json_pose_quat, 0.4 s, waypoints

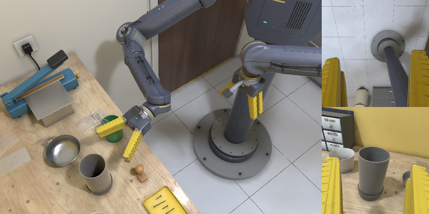R 721 -468 175, 89 -43 -12, -44 -90 0, 110. L 439 -85 214, 0 0 -100, -51 -86 0, 110. Camera 1137 -160 1140, -54 -17 -83, -30 95 0
{"right": {"position": [0.721, -0.468, 0.175], "rotation": [0.148, 0.730, -0.169, 0.645], "gripper": 0.110}, "left": {"position": [0.439, -0.085, 0.214], "rotation": [0.000, 0.965, -0.264, 0.000], "gripper": 0.110}}

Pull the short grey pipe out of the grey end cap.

{"right": {"position": [0.788, -0.499, 0.136], "rotation": [0.159, 0.698, -0.161, 0.680]}}
